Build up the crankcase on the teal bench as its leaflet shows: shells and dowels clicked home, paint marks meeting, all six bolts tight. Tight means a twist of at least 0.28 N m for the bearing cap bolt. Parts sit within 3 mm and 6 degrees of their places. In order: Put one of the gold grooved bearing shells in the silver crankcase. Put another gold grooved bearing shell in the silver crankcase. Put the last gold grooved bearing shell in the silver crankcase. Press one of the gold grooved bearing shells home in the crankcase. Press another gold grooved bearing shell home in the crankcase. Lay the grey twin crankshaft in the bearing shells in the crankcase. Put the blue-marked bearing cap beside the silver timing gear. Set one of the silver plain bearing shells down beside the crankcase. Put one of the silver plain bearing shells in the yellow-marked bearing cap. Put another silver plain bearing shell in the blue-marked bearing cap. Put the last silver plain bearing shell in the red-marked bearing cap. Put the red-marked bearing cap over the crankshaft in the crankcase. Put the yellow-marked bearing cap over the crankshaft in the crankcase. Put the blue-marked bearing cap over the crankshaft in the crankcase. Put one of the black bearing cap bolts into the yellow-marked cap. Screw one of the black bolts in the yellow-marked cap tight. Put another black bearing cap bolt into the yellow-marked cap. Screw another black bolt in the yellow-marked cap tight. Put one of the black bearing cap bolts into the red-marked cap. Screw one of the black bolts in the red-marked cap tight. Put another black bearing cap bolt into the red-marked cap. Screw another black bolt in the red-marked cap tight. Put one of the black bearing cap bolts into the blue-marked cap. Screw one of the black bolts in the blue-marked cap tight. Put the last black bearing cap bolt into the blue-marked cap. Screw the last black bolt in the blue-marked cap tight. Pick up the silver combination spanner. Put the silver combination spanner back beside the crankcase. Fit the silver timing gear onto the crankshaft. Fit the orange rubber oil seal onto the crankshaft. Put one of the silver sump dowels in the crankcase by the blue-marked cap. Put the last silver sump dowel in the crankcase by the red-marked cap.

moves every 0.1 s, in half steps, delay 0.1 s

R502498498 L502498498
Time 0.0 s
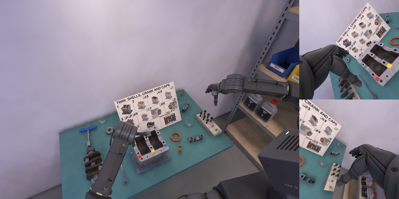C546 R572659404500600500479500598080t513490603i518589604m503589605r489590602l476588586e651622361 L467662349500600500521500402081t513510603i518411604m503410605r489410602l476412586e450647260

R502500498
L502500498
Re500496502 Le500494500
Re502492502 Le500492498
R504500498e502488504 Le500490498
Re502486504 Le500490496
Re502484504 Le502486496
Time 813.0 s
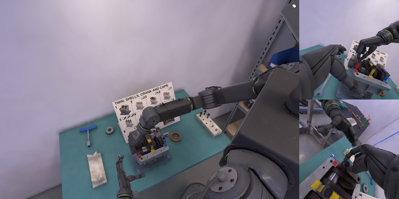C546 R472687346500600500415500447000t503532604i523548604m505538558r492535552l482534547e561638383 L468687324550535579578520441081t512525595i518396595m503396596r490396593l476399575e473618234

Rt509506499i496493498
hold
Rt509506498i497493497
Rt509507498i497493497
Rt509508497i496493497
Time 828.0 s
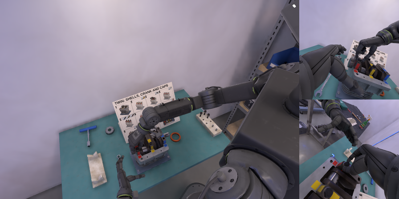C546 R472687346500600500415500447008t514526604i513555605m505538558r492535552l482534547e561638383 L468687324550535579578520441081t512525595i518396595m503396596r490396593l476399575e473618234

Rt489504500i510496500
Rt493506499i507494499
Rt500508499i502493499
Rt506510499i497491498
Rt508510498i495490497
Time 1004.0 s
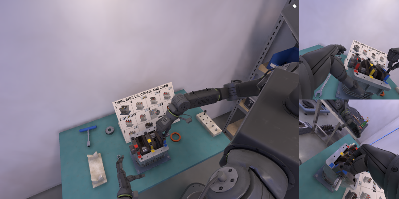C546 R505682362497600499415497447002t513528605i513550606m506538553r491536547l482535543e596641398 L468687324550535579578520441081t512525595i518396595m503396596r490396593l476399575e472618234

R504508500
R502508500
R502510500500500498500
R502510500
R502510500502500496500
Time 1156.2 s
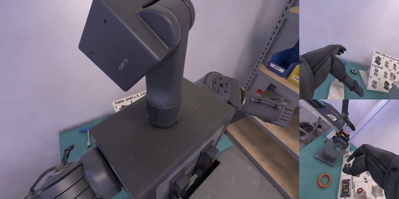C546 R538683391476597494406475476010t512523605i513556605m506537562r492534555l482533550e606618344 L401687338562535570568519429081t512525595i518396595m503396596r490396593l476399575e391619248

hold
hold
hold
hold
hold
hold
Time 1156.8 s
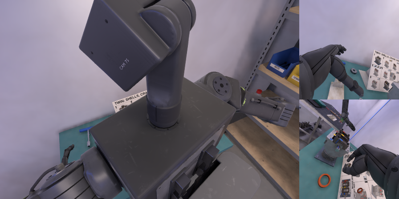C546 R539683391475597494406475476010t512523605i513556605m506537562r492534555l482533550e606618344 L402687338562536570568520429081t512525595i518396595m503396596r490396593l476399575e391619248

hold
Lt500498501i500503502m500501501
Lt501494505i500507506m500505504r500503503l500501501
Lt501489507i500511508m500510507r500507505l500505505
Lt502488506i500511506m500510506r500510507l500507507
Lt500491504i500508504m500510505l500510508
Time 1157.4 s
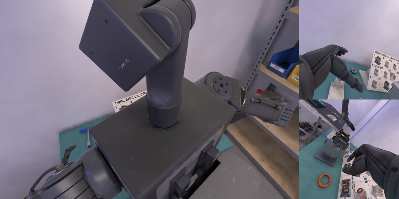C546 R539683391475597494406475476010t512523605i513556605m506537562r492534555l482533550e606618344 L402687338562536570568520429081t513517601i518405602m503403602r490400597l476402578e391619248

Lt499495502r500508504
Li500502501
Ll501502502
hold
L502504502498500504500
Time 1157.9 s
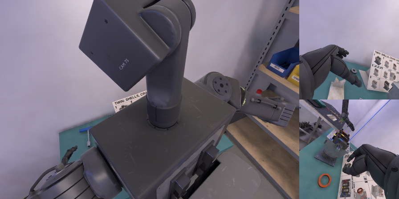C546 R539683391475597494406475476010t512523605i513556605m506537562r492534555l482533550e606618344 L402687338562536570568520429081t512510603i517411604m504411605r490410602l476411585e391619248

L506514510494502514500
L513528518487504526500
L519544527481510541500
L525558533474516553500
L533570535468524565500
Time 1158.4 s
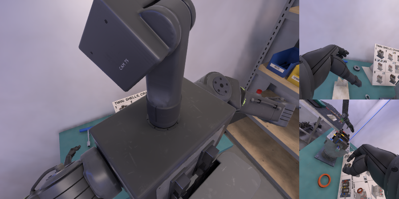C546 R539683391475597494406475476010t512523605i513556605m506537562r492534555l482533550e606618344 L403693341558550564562524425081t513510603i517411604m504411605r490410602l477413586e391620249

L543576533464536573500e507528534
L555576528460550577500
L565572520460564577500
L572564512460578575500e515534542
L578552502466592571500e517536544
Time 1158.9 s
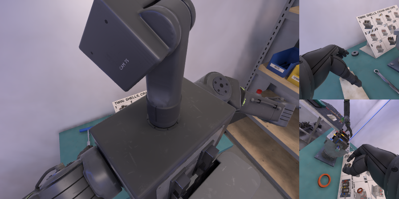C546 R539683391475597494406475476010t512523605i513556605m506537562r492534555l482533550e606618344 L411708346539585535527526407081t513510603i518411604m503411605r490410602l477414587e393627256

L586538493472604561500e519536543
L588522487479612551500e521536541
L584508484487614538500e523532539
L578496484493610528500e521528537
L569488482499604518500e521524533
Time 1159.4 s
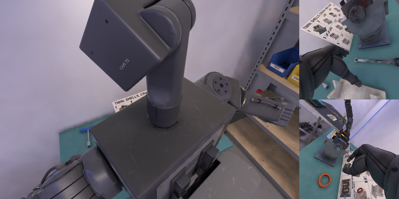C546 R539683391475597494406475476010t512523605i513556605m506537562r492534555l482533550e606618344 L429717344507600499445503417081t513510603i518411604m503411605r490410602l477414587e397634264

L560482484502592510500e519522529
L548482487504574504500
L534484489506556500500e511512518
L520490493504536500500
L510494496
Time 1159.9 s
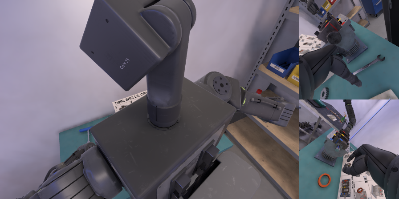C546 R539683391475597494406475476010t512523605i513556605m506537562r492534555l482533550e606618344 L439714342500600499410499457081t513510603i518411604m503411605r490410602l477414587e401638270

hold
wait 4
L498500496
L496500496
hold
hold
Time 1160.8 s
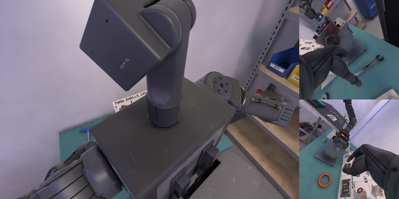C546 R539683391475597494406475476010t512523605i513556605m506537562r492534555l482533550e606618344 L440713342500600500407500464081t513510603i518411604m503411605r490410602l477414587e401638271

hold
L500502498m500501500r500502500l500501500
L504514500t500495501i500506501m500506500r500507500l500505503
L508528500t500489501i500511501m500512500r500512500l500509504
L512548502t500486501i500512501m500512500r500513500l500511504
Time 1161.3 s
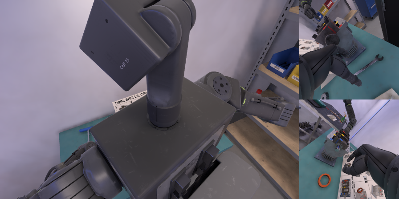C546 R539683391475597494406475476010t512523605i513556605m506537562r492534555l482533550e606618344 L440714342500600500407500464081t513509604i517413605m503413605r490413602l477416588e401639271

L514564502t500488500i500511500m500512500r500513500l500509502
L516568504t500489500i500511500m500512500r500513500l500510501
L514562504t500488500i500510500m500512500r500512500l500511500
L510550502t500488500i500511500m500511500r500507500l500505500
L508536500502500500500t500495500i500502500m500501500l500502500
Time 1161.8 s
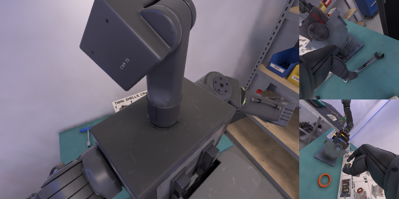C546 R539683391475597494406475476010t512523605i513556605m506537562r492534555l482533550e606618344 L443726343500600499407500464045t513490605i517432606m504433605r490434602l477433592e407644275

L504520500t501484497i500508499m500504499r500503500l500502500
Lt500498500i500503500m500503500
L500502498t500494499i500506499
Lt499505501i501500500
Li500499500
hold
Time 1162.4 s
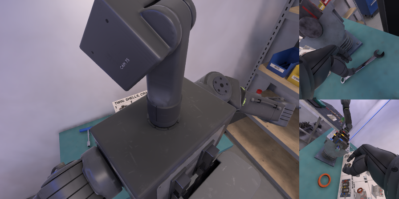C546 R539683391475597494406475476010t512523605i513556605m506537562r492534555l482533550e606618344 L444731343500600500407500464024t513478604i517441605m504440605r490439602l477437592e410646277

hold
hold
L500500498
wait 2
L500506496
L500512496
L500522494
L498530492
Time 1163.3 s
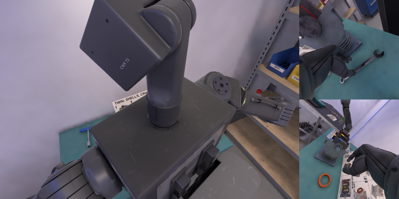C546 R539683391475597494406475476010t512523605i513556605m506537562r492534555l482533550e606618344 L444731343500600500407500464029t512481604i517440605m504440605r490439602l477437592e410646277

L498532492
L498530492500498500500
L498522494
L498516496
hold
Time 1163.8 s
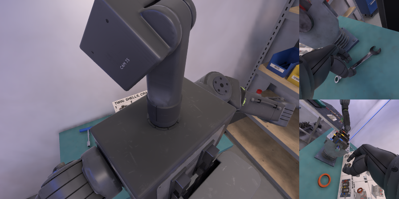C546 R539683391475597494406475476010t512523605i513556605m506537562r492534555l482533550e606618344 L443737342501600500407501464029t512481604i517440605m504440605r490439602l477437592e414648278

L500504498
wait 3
L500500498
L500502498
L500504498
L500506498
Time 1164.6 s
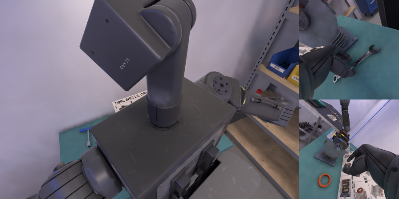C546 R539683391475597494406475476010t512523605i513556605m506537562r492534555l482533550e606618344 L443739342500600500407500463029t512481604i517440605m504440605r490439602l477437592e414649279

L500506498
hold
L500504498
L500506498
L500506498
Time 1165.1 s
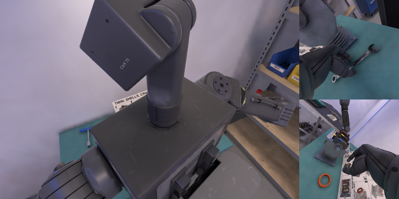C546 R539683391475597494406475476010t512523605i513556605m506537562r492534555l482533550e606618344 L443740342500600500407500463029t512481604i517440605m504440605r490439602l477437592e415649279

L500506498
L500500498
hold
Lt501500500
hold
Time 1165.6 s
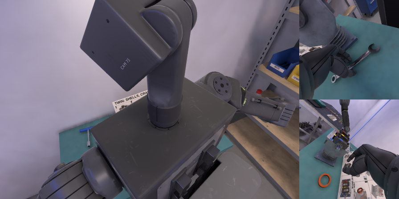C546 R539683391475597494406475476010t512523605i513556605m506537562r492534555l482533550e606618344 L443740342500600500407500463029t512482604i517440605m504440605r490439602l477437592e416650280

Lt501499500
hold
Lt500496500i500504500m500504500r500504500l500504500
Lt500495500i500505500m500505500l500505500
Li500505500m500505500r500504500
L500502498t500495500i500505500m500505500r500504500l500505500
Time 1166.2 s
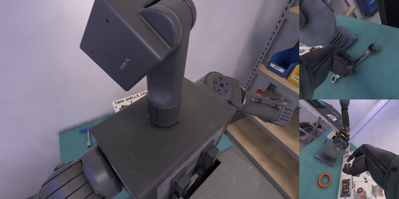C546 R539683391475597494406475476010t512523605i513556605m506537562r492534555l482533550e606618344 L443740342500600500407500463022t513479605i517444605m504444605r490442602l477441592e416650279

Lt500495500i500505500m500505500r500504500l500505500
Li500505500m500505500r500504500l500505500
L500502498t500494500i500505500m500505500r500504500l500505500
Lt500494500i500505500m500505500r500504500l500505500
Lt500493500i500505500m500506500r500504500l500505500
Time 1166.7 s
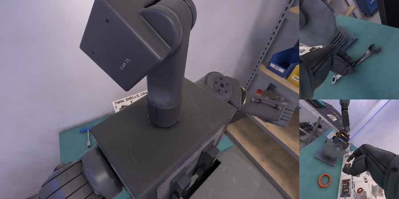C546 R539683391475597494406475476010t512523605i513556605m506537562r492534555l482533550e606618344 L443740342500600500407500463012t513476605i517451605m504451606r490448602l477449592e415649279

L500502498t500492499i500506500m500504500r500504500l500505500
Lt500492498i500502499m500502499r500507500l500506500
Lt501483494i500506497m500503497r500508500
Lt502475490i499511494m500506496
Lt503473488i499513494m500507496r500503499
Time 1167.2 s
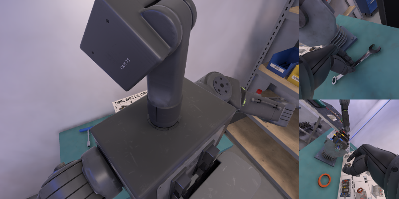C546 R539683391475597494406475476010t512523605i513556605m506537562r492534555l482533550e606618344 L443740342500600500407500464007t513473605i518454605m503454605r490456603l476457592e415649279

Lt500488496i500501499m500497500r500496500l500497500
Lt498514501i500495500m501495500r501495500l500496500
Lt498517502r501495500l499494501
Lt499519502i501496500m501494500r501495500l499493501
Lt500520502i501493502m500498501r500495500l499493501
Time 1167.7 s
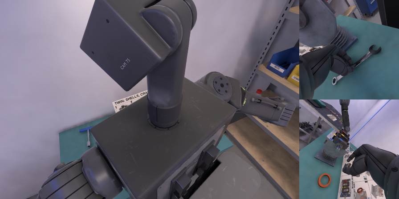C546 R539683391475597494406475476010t512523605i513556605m506537562r492534555l482533550e606618344 L443740342500600500407500463005t512471603i517454603m504451604r490452603l476453592e415649279

Lt500519500r499494500l500493500
Lt500504500i500497501m499501501r499494500l500493500
Lt501495500r499493500l501493500
Lt501488500l501493500
Lt501487500l501493499
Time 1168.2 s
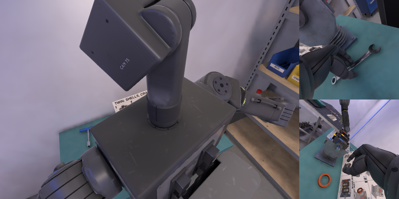C546 R539683391475597494406475476010t512523605i513556605m506537562r492534555l482533550e606618344 L443740342500600500407500463026t512488605i518448605m503449605r489442603l476441593e415650279

Lt502486499l501494499
Lt502486498l500495499
Lt502487497
Lt501493498
Lt499502500
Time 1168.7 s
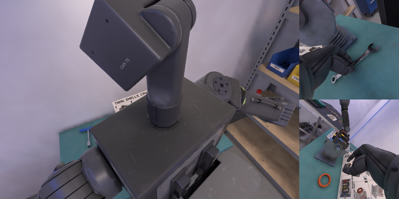C546 R539683391475597494406475476010t512523605i513556605m506537562r492534555l482533550e606618344 L443740342500600500407500463010t514471604i518448605m503449605r489440603l477433592e415650279

Lt498510501i500501500m500500499
Lt497517501
L500502498t497514501
Lt497512501
Lt498505501m500500501
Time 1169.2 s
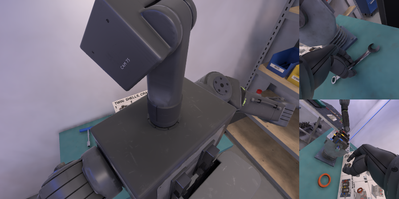C546 R539683391475597494406475476010t512523605i513556605m506537562r492534555l482533550e606618344 L443740342500600500407500463022t512484605i518449605m503449604r489440603l476432592e416650279

L498500498t499500502
L498500498t501494501
hold
hold
Lt500496500
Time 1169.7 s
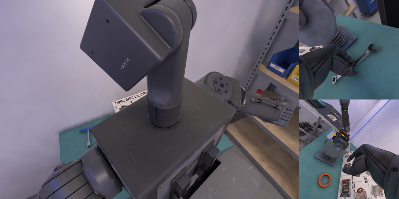C546 R539683391475597494406475476010t512523605i513556605m506537562r492534555l482533550e606618344 L443740342500600500407500463021t512483606i518449605m503449605r489440603l476432592e415649279

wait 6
L500500496500498498500t501491498i500498500m500498500r500506500l500511500
L500500496500494498500t501493497i500494500m500494500r500503500l500509500
hold
Lt501500499
Lt500502500
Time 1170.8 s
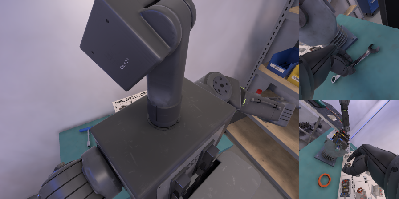C546 R539683391475597494406475476010t512523605i513556605m506537562r492534555l482533550e606618344 L443740342501600499408500462018t513476604i518446605m503446605r489444603l476441592e415650279

Lt500502501
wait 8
L500500500502500502500
L500502500
hold
hold
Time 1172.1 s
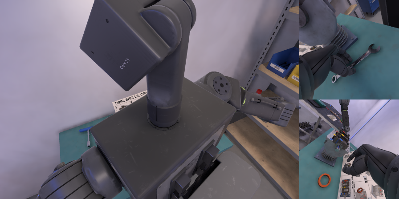C546 R539683391475597494406475476010t512523605i513556605m506537562r492534555l482533550e606618344 L443740342500600500408500461022t513478605i518443605m503443605r489443603l476441592e415650279

hold
hold
L500502498498500504500
L502504498496500510500
hold
hold
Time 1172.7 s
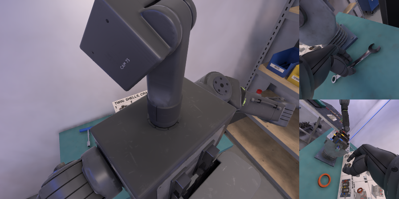C546 R539683391475597494406475476010t512523605i513556605m506537562r492534555l482533550e606618344 L443740342497600499408497461021t513478605i518444605m503444605r489443603l476441592e415649279

hold
L498504498i500499501
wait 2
Lt500497500i500501501m500502501r500504500l500503500
Lt500494500i500504500m500505500r500506500l500505500
Li500505500m500505500r500506500l501505500
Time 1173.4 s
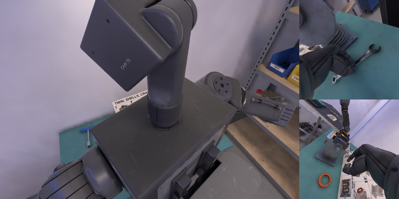C546 R539683391475597494406475476010t512523605i513556605m506537562r492534555l482533550e606618344 L444740342496600499408496461019t513476605i518445605m503444606r489445603l476443592e415649279

Lt500495500i500506500m500506500r500506499l501506500
Lt500500499i500506500m500505500r500506499l500505500
Lt500501500i500506500m500506500r500506500l500505500
Li499507499m500501499r500505500l500505500
Li499507499r500504500l500505500
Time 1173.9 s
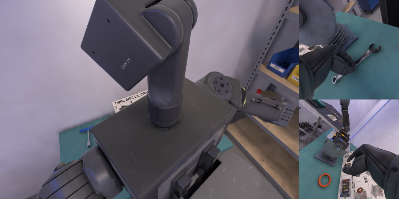C546 R539683391475597494406475476010t512523605i513556605m506537562r492534555l482533550e606618344 L444740342496600499408496461010t513474605i518451606m503452606r489455602l477451592e415649279

Lt500494498i500503499m500502499r500503500l500505500
Lt501484495i500506498m500505499l500504500
Lt502476491i499510496m500507498
Lt501484495i499507497m500504499
L498506496498498500500t501493498i499505498r501503499
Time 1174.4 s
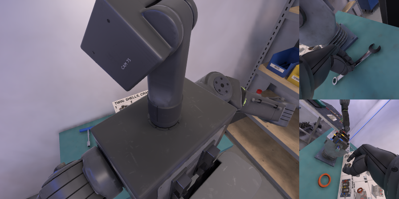C546 R539683391475597494406475476010t512523605i513556605m506537562r492534555l482533550e606618344 L443740342495600499408495461002t513469603i517454605m503455605r489457603l477457592e415649279

Lt501492498i500506498
Lt501491497
Lt501490496i500507497
L498506494t501491497i500505498m501502499r500501499l500499500
L498502494t500499499i500497499m500496500r499493501l498493501
L498500494500500498500t500508501i500489501m500489501r500490500l499486500
L498496494504500492500t500511501i500488500m500491500r500486500l500484500
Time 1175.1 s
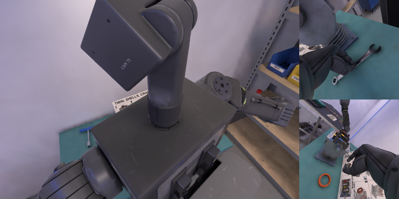C546 R539683391475597494406475476010t512523605i513556605m506537562r492534555l482533550e606618344 L443740342495600498408495460002t513469603i518454605m503454605r489456602l476456592e415649279

L498490496504500490500t500513501i500489500m500490500r501491499
L498486496504500492500t500509501i500495500m500495500r501493499
L500484498t500503500l501498499
Lr500498500
Lt500499500l501499500
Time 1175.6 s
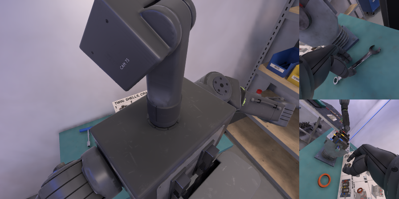C546 R539683391475597494406475476010t512523605i513556605m506537562r492534555l482533550e606618344 L443738342500600500408500460028t513482604i518441605m503442605r490441602l476440592e414649277

hold
hold
Li500498500
Lt500507501i499491501m500507495r500504498l500501500
Lt500517501i497481501m501519481r501516489l502512496
Lt500525500i496478500m502520468r502525472l505525484
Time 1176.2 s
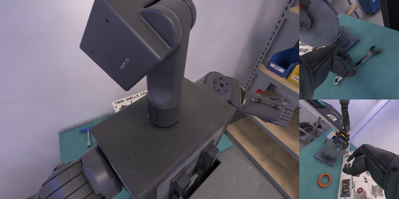C546 R539683391475597494406475476010t512523605i513556605m506537562r492534555l482533550e606618344 L443738342500600500408500460031t513484605i517435606m503446602r490443601l477440592e414649277

Lt500523498i496480497m502512468r502519463l505525469
Lm501502479r501509470l502515465
Lm500501491l500504476
Lm500501495
Lr500500496l501499496
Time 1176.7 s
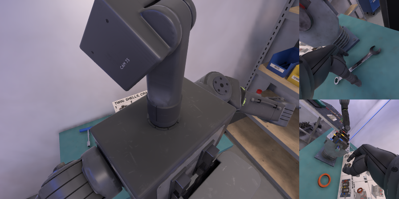C546 R539683391475597494406475476010t512523605i513556605m506537562r492534555l482533550e606618344 L443738342500600500408500460058t512510603i513415605m505463565r491467560l482468552e414649277

Lt500495501i499505499r500499496
Lt500491500i499511492
Lt500488495i500512490
Lt500487488i501510487
Lt500489488i501510493
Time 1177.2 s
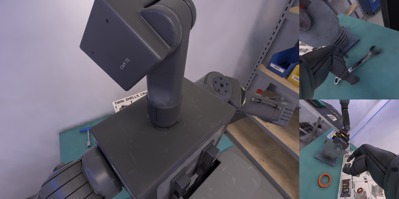C546 R539683391475597494406475476010t512523605i513556605m506537562r492534555l482533550e606618344 L443738342500600500408500460040t513499602i513428597m505463563r491466556l482467550e414649277

Lt501489491i501510496
Lt501489496
Lt501491499i501505500
Lt500496499i500504500
Li500503500
